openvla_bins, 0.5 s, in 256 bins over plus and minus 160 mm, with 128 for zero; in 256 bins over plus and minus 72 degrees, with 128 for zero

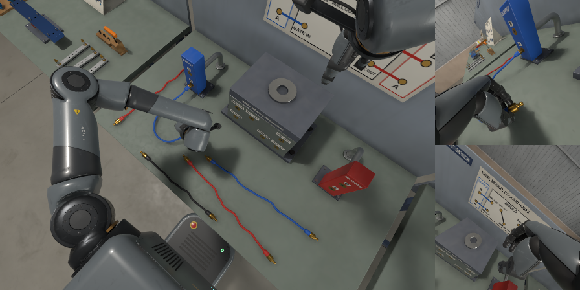R 214 -140 391, 0 35 94, 63 -73 27, 30, tips 17 24 124, 26 70 125, 6 70 125, -13 40 67. L -112 -57 901, 5 25 97, 64 74 -22, 12, tips 16 -33 123, 25 -61 125, 6 -61 124, -13 -40 59. Base. Camera 871, 0 -34 -94

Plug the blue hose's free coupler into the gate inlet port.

128 128 128 128 128 128 80 128 128 128 128 128 128 128 128 128 128 128 128 167 133 103 96 154 109 1 128 128 128 128 128 128 128 128 128 128 127 127 128 128 128
